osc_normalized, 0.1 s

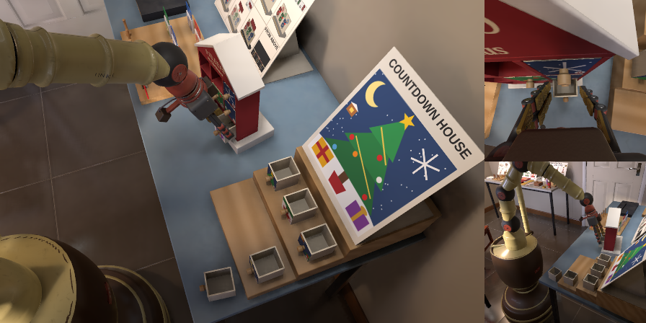R 618 226 878, 36 7 -93, 20 -98 0, 64. Base. Camera 474 -325 1639, 18 48 -86, 94 -35 0

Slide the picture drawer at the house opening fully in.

[0.000, 0.000, 0.000, 0.000, 0.000, 0.000, 0.06, 0.000, 0.000, 0.000]
